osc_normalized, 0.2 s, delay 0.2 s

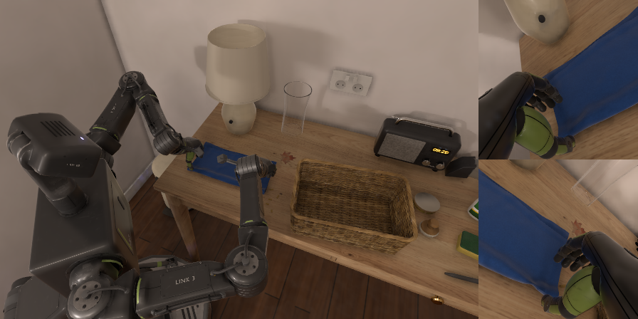R 540 79 54, 2 1 -100, 72 70 2, 52, tips 15 14 124, 21 80 125, 4 80 125, -13 81 122, -28 82 109. L 358 256 55, 2 2 -100, -69 -73 -2, 52, tips 15 -13 125, 21 -80 125, 4 -80 125, -13 -81 122, -28 -83 109. Camera 263 -506 863, 23 64 -73, 93 -36 -3

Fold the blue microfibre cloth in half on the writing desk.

[-0.003, 0.004, 0.003, 0.009, -0.009, 0.014, -0.09, 0.000, 0.000, 0.000, 0.000, 0.000, 0.000, 0.000, 0.000, 0.000, 0.000, 0.000, 0.000, 0.000, 0.000, 0.000, 0.000, 0.000, 0.000, 0.000, 0.000, 0.000, -0.08, 0.000, 0.000, 0.000, 0.000, 0.000, 0.000, 0.000, 0.000, 0.000, 0.000, 0.000, 0.000, 0.000, 0.000, 0.000]
